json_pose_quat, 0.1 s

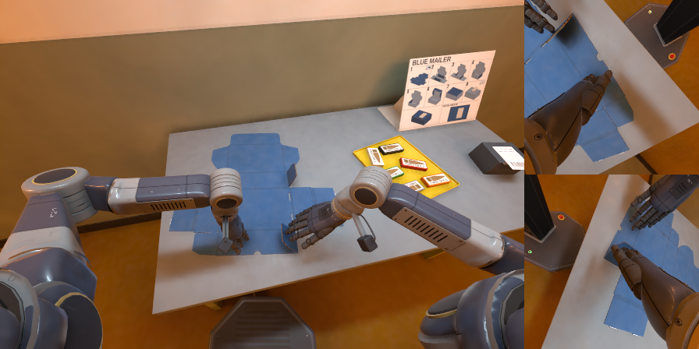R 326 -184 74, -2 -35 -94, 5 94 -35, 31, tips 55 104 74, 27 144 97, 4 156 97, -18 145 98, -40 121 88. L 319 143 71, -8 71 -70, -9 69 72, 31, tips 56 -104 74, 26 -140 101, 4 -160 94, -17 -145 97, -40 -121 88. Base. Head 0 53. Camera 106 0 655, 61 0 -80, 0 -100 0
{"right": {"position": [0.326, -0.184, 0.074], "rotation": [0.005, -0.028, -0.984, 0.178], "gripper": 0.031, "thumb": [0.055, 0.104, 0.074], "index": [0.027, 0.144, 0.097], "middle": [0.004, 0.156, 0.097], "ring": [-0.018, 0.145, 0.098], "little": [-0.040, 0.121, 0.088]}, "left": {"position": [0.319, 0.143, 0.071], "rotation": [0.020, 0.055, -0.919, -0.389], "gripper": 0.031, "thumb": [0.056, -0.104, 0.074], "index": [0.026, -0.140, 0.101], "middle": [0.004, -0.160, 0.094], "ring": [-0.017, -0.145, 0.097], "little": [-0.040, -0.121, 0.088]}, "base": [0.000, 0.000, 0.000], "head": [0.001, 0.920]}

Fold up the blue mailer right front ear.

{"right": {"position": [0.326, -0.160, 0.055], "rotation": [0.005, -0.028, -0.981, 0.191], "thumb": [0.055, 0.104, 0.075], "index": [0.027, 0.143, 0.097], "middle": [0.005, 0.156, 0.098], "little": [-0.040, 0.123, 0.085]}, "left": {"position": [0.321, 0.143, 0.070], "rotation": [0.024, 0.052, -0.912, -0.406], "index": [0.027, -0.143, 0.097], "middle": [0.003, -0.158, 0.097], "little": [-0.040, -0.123, 0.085]}}
